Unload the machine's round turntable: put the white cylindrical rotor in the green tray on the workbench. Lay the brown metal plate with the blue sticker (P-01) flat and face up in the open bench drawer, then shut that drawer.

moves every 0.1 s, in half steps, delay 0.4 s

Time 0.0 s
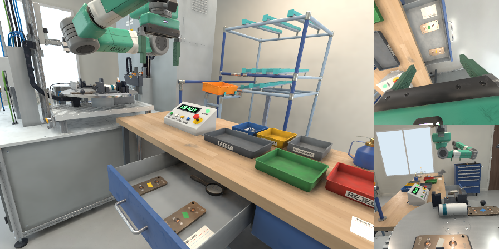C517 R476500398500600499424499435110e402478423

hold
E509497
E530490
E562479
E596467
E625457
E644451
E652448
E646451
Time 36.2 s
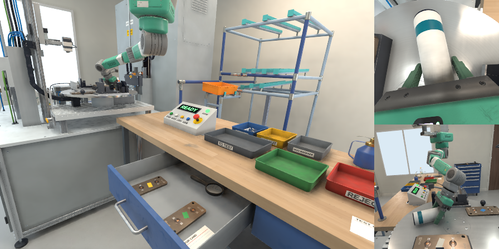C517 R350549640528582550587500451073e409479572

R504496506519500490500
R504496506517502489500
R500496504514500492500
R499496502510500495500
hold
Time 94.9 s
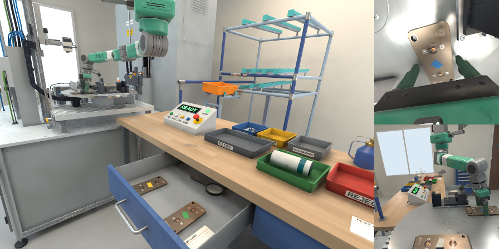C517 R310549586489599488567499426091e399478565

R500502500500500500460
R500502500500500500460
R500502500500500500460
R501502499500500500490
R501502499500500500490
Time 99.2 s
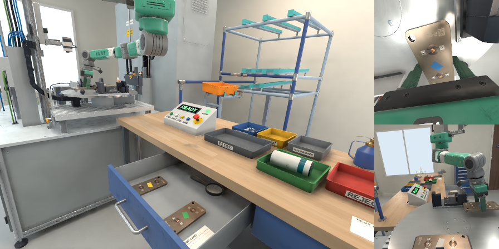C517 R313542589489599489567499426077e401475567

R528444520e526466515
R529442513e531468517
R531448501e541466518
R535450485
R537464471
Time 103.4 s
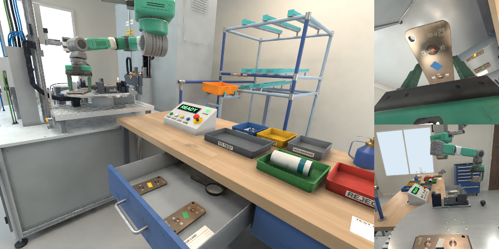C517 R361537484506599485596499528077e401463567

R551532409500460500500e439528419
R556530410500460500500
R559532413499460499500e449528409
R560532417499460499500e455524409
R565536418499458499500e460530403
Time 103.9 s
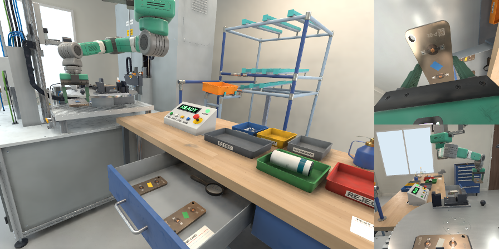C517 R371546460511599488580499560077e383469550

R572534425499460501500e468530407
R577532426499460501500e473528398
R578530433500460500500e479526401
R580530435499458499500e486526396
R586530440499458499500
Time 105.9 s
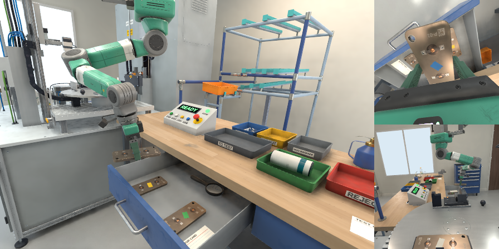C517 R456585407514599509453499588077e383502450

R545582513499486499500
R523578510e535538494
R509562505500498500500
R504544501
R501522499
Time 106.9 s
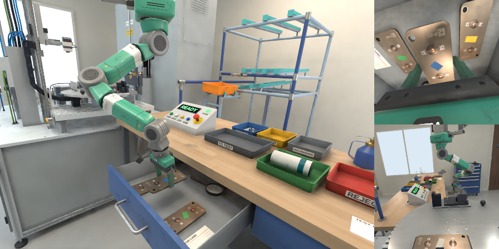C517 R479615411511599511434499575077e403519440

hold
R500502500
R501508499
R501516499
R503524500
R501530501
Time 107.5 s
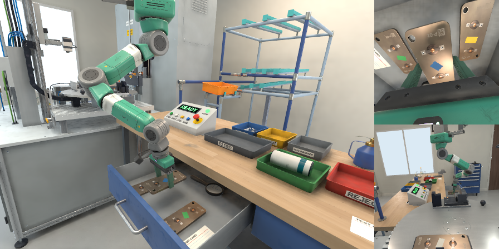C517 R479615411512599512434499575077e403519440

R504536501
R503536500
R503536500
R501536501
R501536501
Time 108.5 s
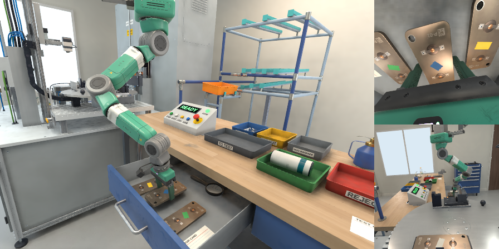C517 R480631412512599512434499575077e410527442

R500508500e504504501
R500506500e503502500
R500504500
R500502500
hold
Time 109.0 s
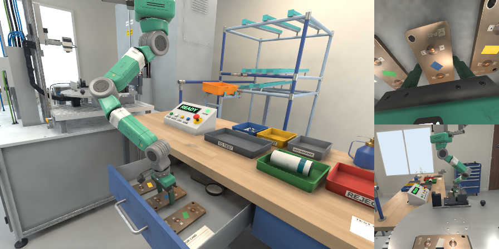C517 R481635411512599512434499575077e412529441

hold
R500504500500500500515
hold
hold
hold
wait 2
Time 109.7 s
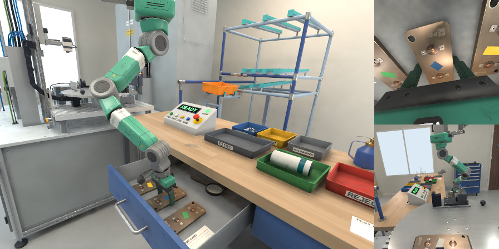C517 R481636411512599512434499575078e412529441

R499498501
R499488501
R499472501
R500458500
R500446500
R500432500
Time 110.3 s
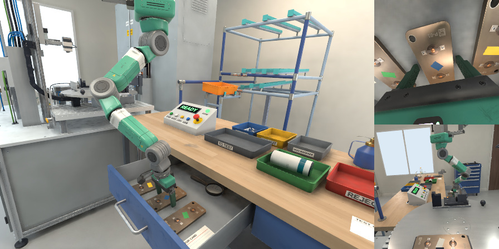C517 R481636411512599512434499575092e412529441

R497424497
R493424493e470458489
R489430488
R488442484
R488456484
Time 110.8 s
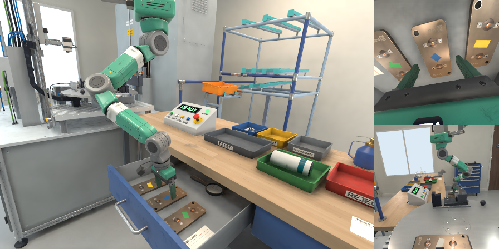C517 R481625412512599511434499575092e407524441

R491466484
R494478489
hold
hold
hold
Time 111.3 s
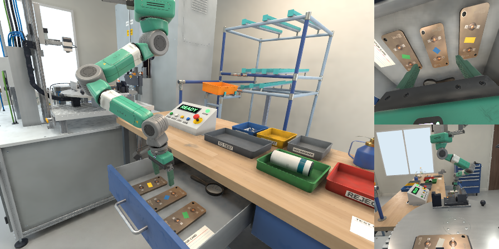C517 R478608408512599511434499575092e400515439

hold
hold
hold
R503500500
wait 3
R493494493
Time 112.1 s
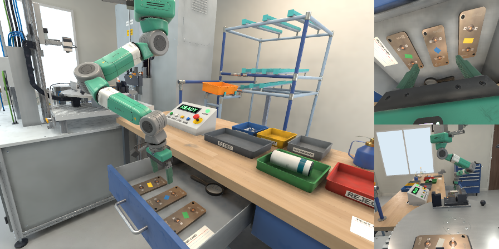C517 R477606407512599512434499575092e400514439

R486486485
R476478473
R470474465
R461472454
R453474445
R450480439e491474492
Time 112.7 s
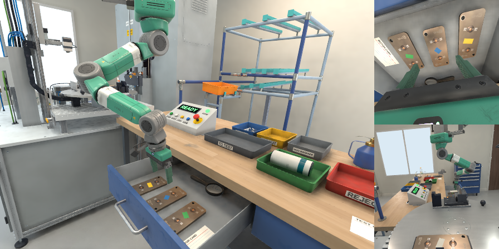C517 R476605406512599512434499575092e400514438

R450486439e495478490
R448494438e501484490
R447502436
R447512436
R447520436
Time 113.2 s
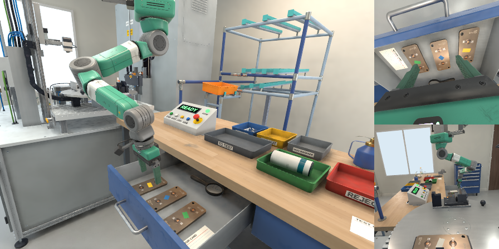C517 R467599394512599512434499575092e397508438

R448530438
R451538440
R464554457e537522482
R477568472e540528485
R491580484e548538489
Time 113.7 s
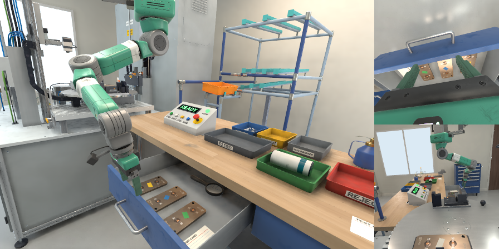C517 R453600379512599512434499575092e399507435

R497582489e553542491
R501574493499502501500e552538493
R501566496e548534494
R501550499e538526496
R501536501
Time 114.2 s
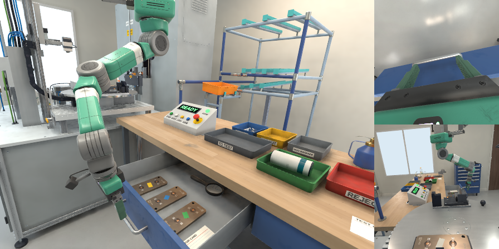C517 R445616368512598512434499575092e411516431

R501518501
hold
R500502500
hold
hold
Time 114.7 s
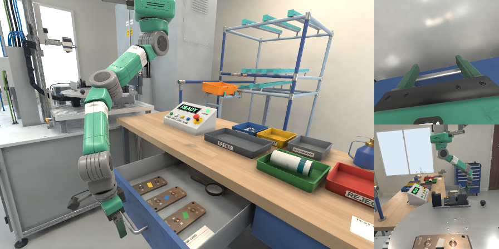C517 R445628367512599512434499575092e420521430

R501500501
R503500503
R506500505
R510500509501500499500
R515500513
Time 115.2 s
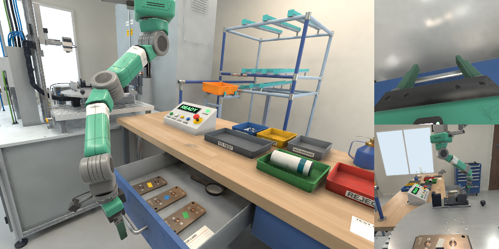C517 R446629368512599512434499575092e420522430

R518502516503500497500
R521502519
R528502525504500496500
R534502531
R536502532504502496500
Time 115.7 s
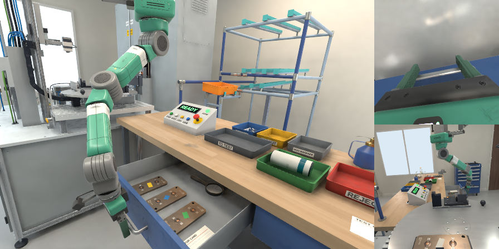C517 R448629369512599512434499575092e419522430

R537502530504502496500
R539504532504502496500e496502504
R539504532504500496500e495502503
R539502532504500496500e495504506
R537502530504502496500e495508509
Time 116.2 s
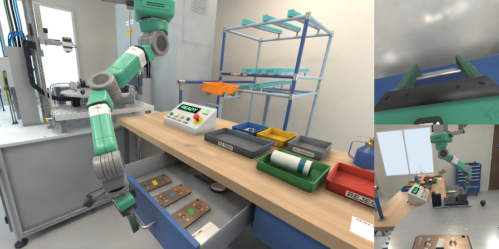C517 R455630376515598515434499575092e417523433

R537502530504502496500e498506509
R536500529504502496500
R536500529504502496500
R537500530504502496500
R537500530504502496500
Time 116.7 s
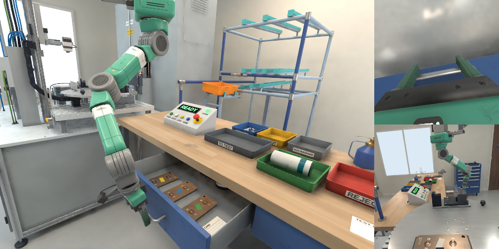C517 R462630382518597517434499575092e416524434

R539500532504502496500
R536502532504502496500
R536502532504500496500
R537500530504500496500e500504503
R537500530504502496500e501502501
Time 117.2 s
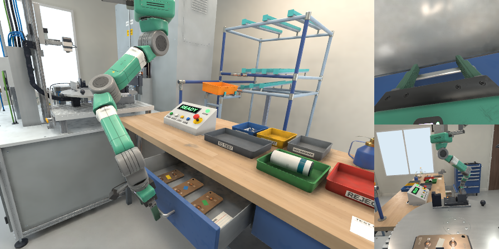C517 R470630389521596520434499575092e415526436

R537498530504502496500
R536500532504502496500
R537500533504502496500
R536500532504502496500
R536498532504502496500
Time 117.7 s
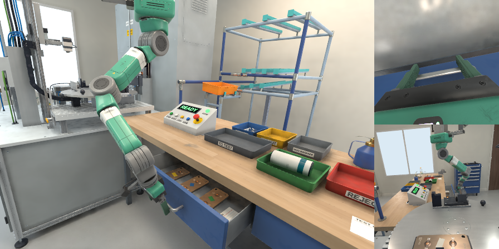C517 R477630395524595522434499575092e415527437

R537500530504500496500
R537500530505500497500
R537502530505502497500
R538502529504502496500e507506501
R537500530504502496500
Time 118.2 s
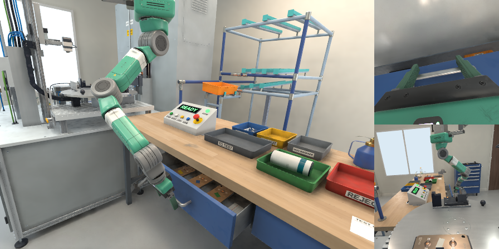C517 R485630402527593525434500575092e415529439

R536500529504502496500
R534500531504502496500
R534500531504500496500
R536500532504500496500
R534500531504502496500
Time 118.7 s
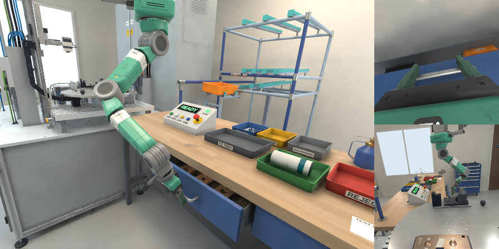C517 R493630410530591528434499575092e418531440

R534500531504502496500
R533498526
R530498524504500498500
R525500523e508502500
R521500519503502497500e506502500
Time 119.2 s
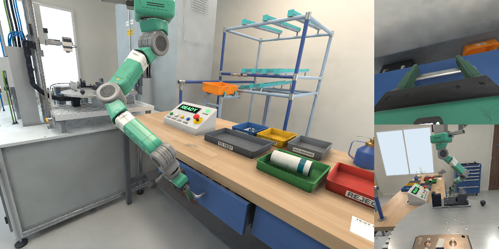C517 R500630416533589530434499575092e419534442

R519500514503502497500
R513500509
hold
R509500505
hold
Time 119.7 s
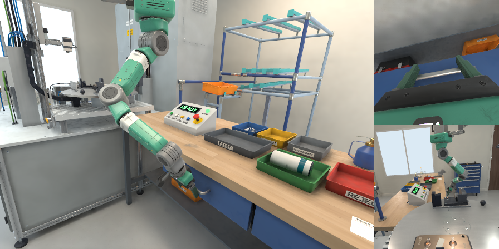C517 R505630421535588532433499575092e421535442

hold
R510500506
R512500508
R513500509
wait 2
R503500503501504499518
R491498492
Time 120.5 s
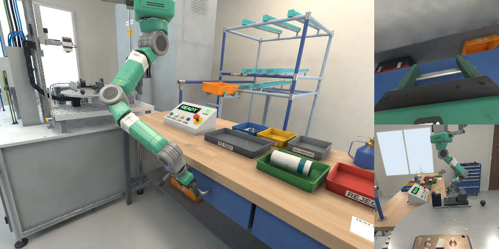C517 R506630421534588532433499574092e422535442

R470494476
R448490459
R437482444
R434476439e474474487
R432464442e471468485
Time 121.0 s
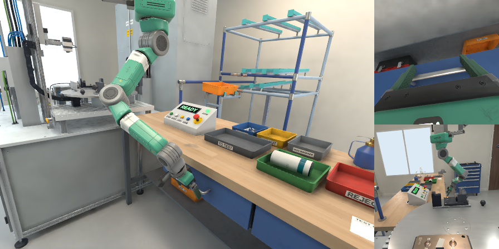C517 R504630419535588533434499575110e420535442

R436454443e469466486
R442442451e467464489
R446434455e464462489
R451426459
R455420463
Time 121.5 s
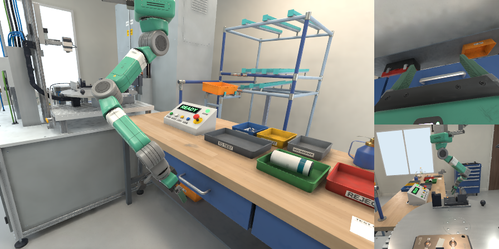C517 R488623405535588532434499575110e413528440

R460416467
R464414471e468454490
R472422478e473456492
R479432481e478462491
R487450491
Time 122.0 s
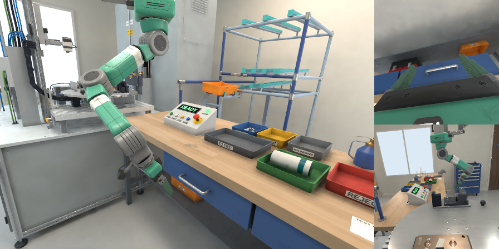C517 R476604395535588532434499575110e404519438

R491462492
R496478496
hold
hold
hold
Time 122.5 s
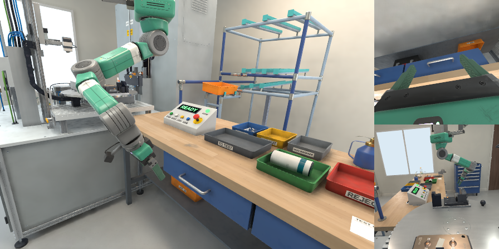C517 R471588391535588532434499575110e399510437

hold
hold
hold
hold
hold
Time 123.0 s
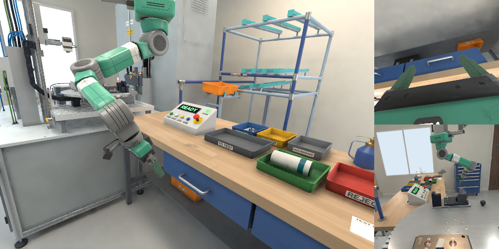C517 R470587391535588532434499575110e398510437

hold
hold
hold
hold
